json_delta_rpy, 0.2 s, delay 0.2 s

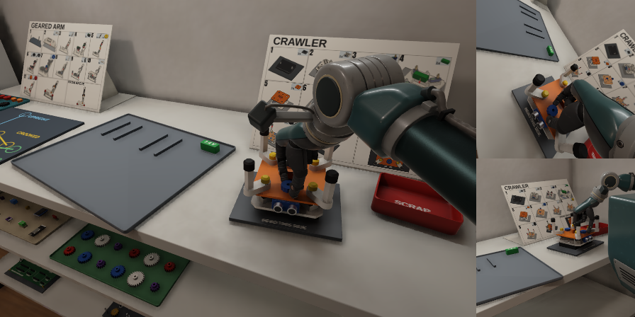R 519 -22 81, -1 0 -100, 53 85 -1, 14, tips 16 26 124, 15 66 126, 6 45 63, -10 43 55, -22 42 50. Camera 171 -230 377, 62 59 -53, 68 -73 -1

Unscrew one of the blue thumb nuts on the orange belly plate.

{"arm": {"position": {"x": -0.7, "y": -0.3, "z": 0.4}, "rotation": {"roll": -0.2, "pitch": 0.0, "yaw": -22.2}, "grip": 0.18, "middle": {"middle_x": 0.0, "middle_y": -0.6, "middle_z": 5.0}, "ring": {"ring_x": 0.2, "ring_y": -2.3, "ring_z": 4.1}, "little": {"little_x": -0.4, "little_y": -1.5, "little_z": 3.1}}}
